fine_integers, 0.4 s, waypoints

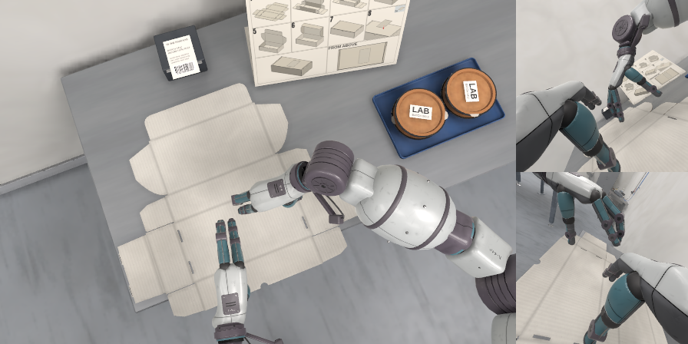R 793 -56 113, 1 0 -100, 14 99 0, 119, tips 21 -14 152, 30 130 154, 6 130 155. L 711 67 154, 64 -11 -76, -74 16 -65, 119, tips 21 14 152, 30 -130 154, 6 -130 154. Base. Camera 706 6 1079, 17 -6 -98, -33 -94 0
79300,-5560,11333,2217,31230,-32,11900,2143,-1361,15191,2990,12960,15360,578,13030,15450,71110,6670,15447,-16312,20042,-7175,11900,2143,1353,15194,2992,-12963,15359,577,-13013,15447,0,0,0

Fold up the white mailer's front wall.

79309,-5570,11328,2216,31229,-39,11900,2124,-1353,15192,2996,12954,15362,572,13022,15453,69236,6650,13164,-16406,20709,-7253,11900,2134,1348,15195,2992,-12955,15362,576,-13005,15449,7,-10,1
